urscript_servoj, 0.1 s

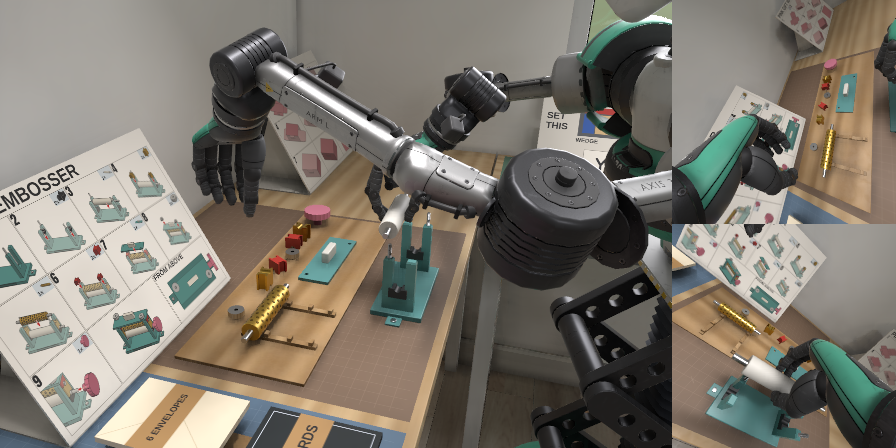R joints 83 34 -73 127 42 -109 91, 452 -47 900, 2 0 -100, 98 -21 2, 23, tips 15 27 124, 25 64 126, 7 65 125, -10 43 56, -22 42 51. L joints 96 33 -63 67 93 -77 -28, 651 128 983, 0 0 -100, -50 86 0, 30, tips 15 -24 124, 21 -69 125, 4 -69 125, -13 -70 121, -28 -72 110. Torso joints 180. Base. Camera 459 859 1295, 9 -90 -42, -99 -10 1
servoj([1.4540, 0.5861, -1.2763, 2.2246, 0.7324, -1.8980, 1.5903]) # right
rq_move(193) # right
set_thumb([0.015, 0.027, 0.124]) # right
set_index([0.025, 0.064, 0.126]) # right
set_middle([0.007, 0.065, 0.125]) # right
set_ring([-0.010, 0.043, 0.056]) # right
set_little([-0.022, 0.042, 0.051]) # right
servoj([1.6705, 0.5781, -1.0998, 1.1728, 1.6242, -1.3401, -0.4953]) # left
rq_move(175) # left
set_thumb([0.015, -0.024, 0.124]) # left
set_index([0.021, -0.069, 0.125]) # left
set_middle([0.004, -0.069, 0.125]) # left
set_ring([-0.013, -0.070, 0.121]) # left
set_little([-0.028, -0.072, 0.110]) # left
set_torso([0.180])
set_base([0.000, 0.000, 0.0000])

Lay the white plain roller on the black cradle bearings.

servoj([1.4861, 0.6985, -1.3311, 2.3394, 0.7831, -1.8712, 1.6485]) # right
rq_move(233) # right
set_thumb([0.019, 0.059, 0.111]) # right
set_index([0.022, 0.047, 0.120]) # right
set_middle([0.006, 0.050, 0.119]) # right
servoj([1.6684, 0.5785, -1.1003, 1.1719, 1.6240, -1.3390, -0.4970]) # left
set_thumb([0.015, -0.023, 0.124]) # left
set_ring([-0.013, -0.071, 0.121]) # left
set_torso([0.181])
